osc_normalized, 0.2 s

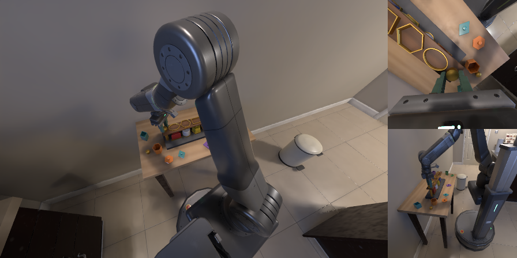R -5 512 963, 0 0 -100, -84 -54 0, 31. Base. Head 54 52. Camera -128 63 1519, 36 50 -79, 81 -58 0

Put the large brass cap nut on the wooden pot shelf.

[0.000, 0.000, 0.000, 0.000, 0.000, 0.000, 0.26, 0.000, 0.000, 0.000, 0.000, 0.000]
